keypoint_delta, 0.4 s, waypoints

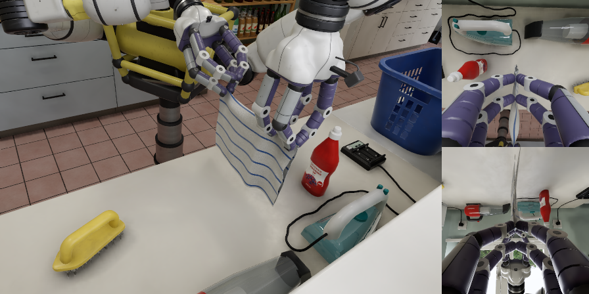R 62 356 739, 49 47 -73, 83 0 56, 0, tips 29 -12 233, 29 13 233, -29 11 232, -29 -9 232. L 188 377 552, 0 100 0, -82 0 -57, 0, tips 29 12 233, 29 -12 232, -29 -13 232, -29 12 232. Camera 630, 7 61 79, 99 -11 0

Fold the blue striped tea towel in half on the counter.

R500499499500503502499503502t500511495i500486494m500486494r500514494 L500501500t500477488i500534482m500535481r500465481
